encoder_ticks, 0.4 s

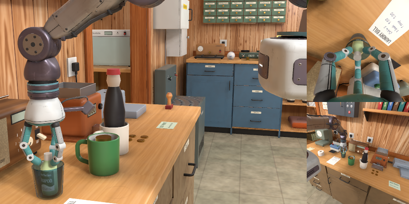R joints -8 85 42 53 -87, 552 74 940, 0 0 -100, -10 100 0, 26, tips 0 -20 123, 16 9 123, -17 10 123. Torso joints 830. Camera 179 689 1194, 24 -95 -20, -97 -24 0
1952,3011,2529,2654,1057,26,0,-20,123,16,9,123,-17,10,123,830

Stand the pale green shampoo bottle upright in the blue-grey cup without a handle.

1952,3011,2531,2650,1058,43,0,-31,123,26,15,123,-26,15,123,830
